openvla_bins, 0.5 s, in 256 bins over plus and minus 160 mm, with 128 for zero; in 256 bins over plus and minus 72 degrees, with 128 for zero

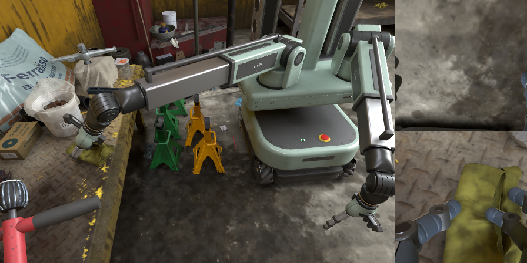R -382 65 758, -59 52 62, 20 -65 74, 38, tips 0 -9 146, 12 57 147, -12 35 146. L 533 328 834, 4 73 68, -100 8 -3, 126, tips 0 75 145, 12 -74 147, -12 -74 147. Camera 1024, -4 -73 -68

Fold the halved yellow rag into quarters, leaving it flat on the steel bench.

139 129 126 125 132 122 77 128 128 128 128 128 128 128 128 128 128 128 128 128 128 128 255 128 128 128 128 128 128 128 128 128
